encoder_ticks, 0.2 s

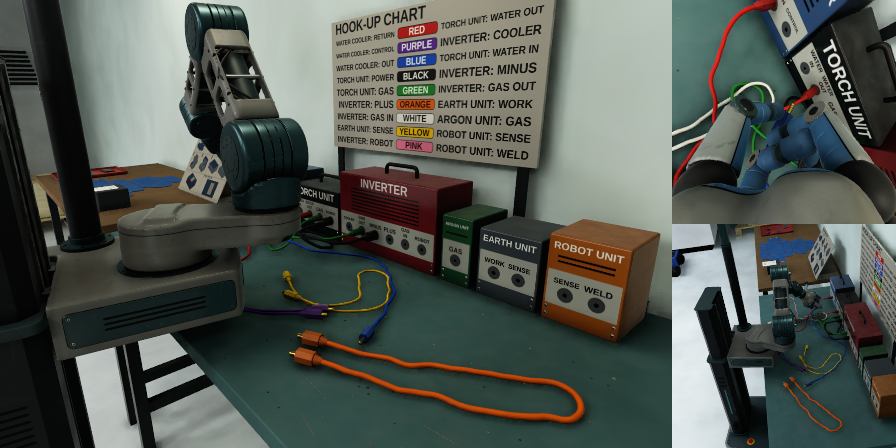R joints 19 -113 33 109 38 12 137, 382 407 119, 57 35 -74, 52 -86 0, 12, tips 0 -12 156, -14 0 128, 0 18 158, 23 0 97. Torso joints 594. Base. Camera -9 -726 391, 45 85 -28, 88 -47 -2
2262,757,2424,3293,2479,2187,3605,12,0,-12,156,-14,0,128,0,18,158,23,0,97,594,0,0,2048

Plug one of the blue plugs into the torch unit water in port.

2165,856,2555,3148,2548,2256,3665,0,0,-5,152,-16,0,126,0,6,152,24,0,99,594,0,0,2048
